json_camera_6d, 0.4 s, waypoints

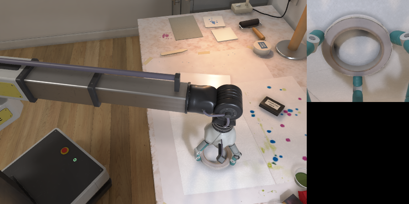R 204 163 793, 6 65 75, -77 -45 45, 102, tips 0 -62 146, 52 30 146, -47 27 146. Camera 734, -6 -65 -75
{"arm": {"position": [0.204, 0.163, 0.793], "rotation": [-0.634, 0.608, -0.478, -0.771, -0.449, 0.452], "gripper": 0.102, "thumb": [0.000, -0.062, 0.146], "index": [0.052, 0.030, 0.146], "middle": [-0.047, 0.027, 0.146]}}

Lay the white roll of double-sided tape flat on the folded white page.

{"arm": {"position": [0.201, 0.136, 0.761], "rotation": [-0.634, 0.608, -0.478, -0.771, -0.450, 0.450], "gripper": 0.087, "thumb": [0.000, -0.045, 0.146], "index": [0.029, 0.017, 0.145], "middle": [-0.026, 0.015, 0.144]}}
